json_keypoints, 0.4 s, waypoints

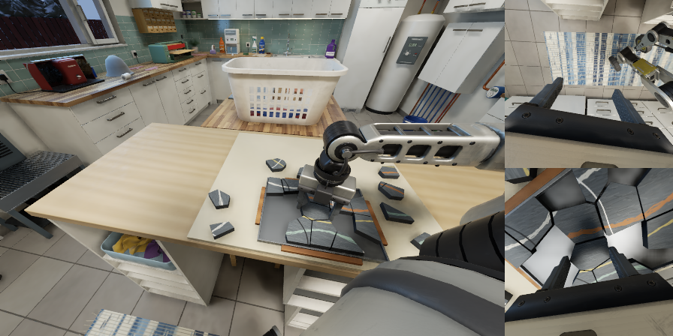R 268 -319 41, 0 -1 -100, -82 -57 0, 72. L 289 341 115, 1 -1 -100, -77 -64 0, 92. Base. Head -29 40. Camera 114 -42 411, 67 -37 -64, -49 -87 0
{"right": {"points": [267.8, -318.4, 160.9, 305.8, -293.1, 40.8, 230.5, -345.7, 41.0]}, "left": {"points": [288.5, 342.1, 234.8, 246.4, 305.4, 114.8, 332.3, 377.0, 114.9]}, "base": [0.0, 0.0, 0.000], "head": [-0.512, 0.699]}

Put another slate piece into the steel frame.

{"right": {"points": [266.7, -318.4, 160.5, 311.0, -288.8, 40.4, 223.3, -349.9, 40.6]}}
